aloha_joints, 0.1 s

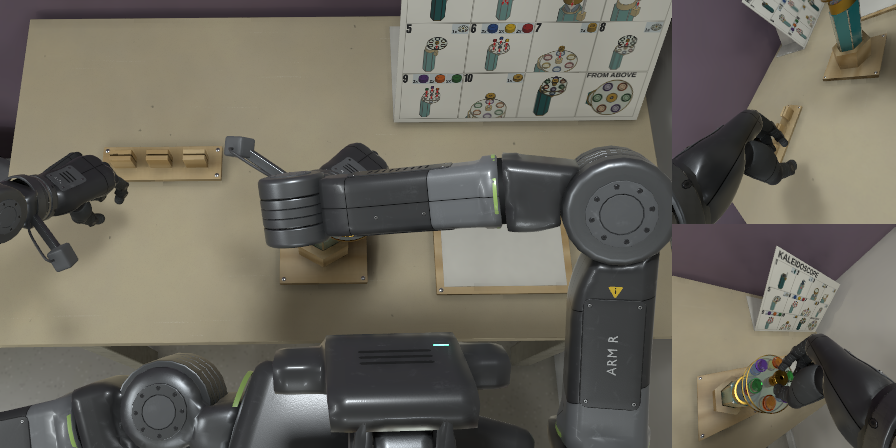R joints 129 -10 -96 100 -87 99 -48, 352 112 231, 0 0 -100, 90 -44 1, 10, tips 12 29 124, 17 63 125, 7 45 70, -10 41 62, -22 41 56. L joints 109 121 -97 126 100 -63 -24, 278 453 128, 0 1 -100, -90 44 1, 13, tips 15 -27 125, 15 -67 125, 7 -44 74, -10 -40 66, -21 -39 60. Torso joints 229. Base. Camera 39 51 1091, 30 7 -95, 25 -97 1
[1.903, 2.115, -1.694, 2.198, 1.753, -1.104, -0.417, 0.13, 0.015, -0.027, 0.125, 0.015, -0.067, 0.125, 0.007, -0.044, 0.074, -0.010, -0.040, 0.066, -0.021, -0.039, 0.060, 2.251, -0.174, -1.668, 1.751, -1.513, 1.734, -0.836, 0.11, 0.012, 0.029, 0.124, 0.017, 0.063, 0.125, 0.007, 0.045, 0.070, -0.010, 0.041, 0.062, -0.022, 0.041, 0.056, 0.229, 0.000, 0.000, 0.000]

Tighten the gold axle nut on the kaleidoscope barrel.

[1.903, 2.115, -1.694, 2.198, 1.753, -1.104, -0.418, 0.13, 0.015, -0.027, 0.125, 0.015, -0.066, 0.125, 0.007, -0.044, 0.074, -0.010, -0.040, 0.066, -0.021, -0.039, 0.060, 2.251, -0.175, -1.667, 1.750, -1.511, 1.735, -0.836, 0.09, 0.016, 0.028, 0.124, 0.015, 0.065, 0.125, 0.007, 0.045, 0.069, -0.010, 0.041, 0.062, -0.021, 0.041, 0.055, 0.229, 0.000, 0.000, 0.000]
